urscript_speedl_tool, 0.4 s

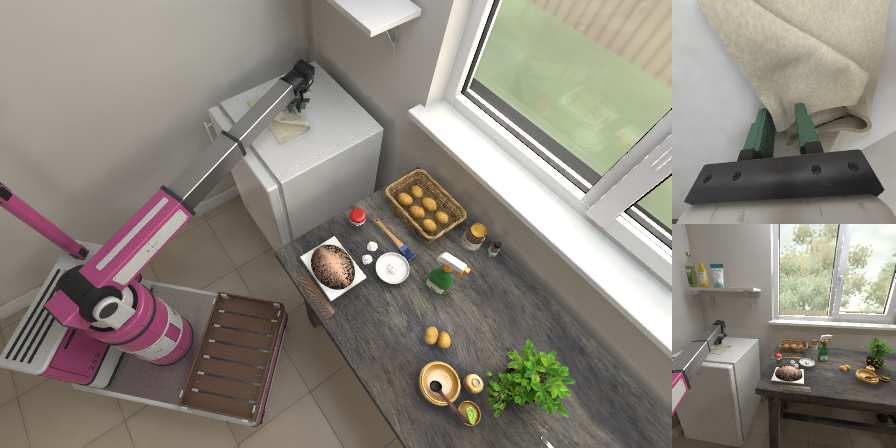R -181 1173 1256, -29 95 -12, -88 -31 -35, 28. Camera 1200, 0 87 50, 100 0 0

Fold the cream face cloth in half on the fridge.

speedl(in_tool([0.001, 0.011, 0.000, 0.00, 0.01, 0.00]), a=5)
rq_move(179)
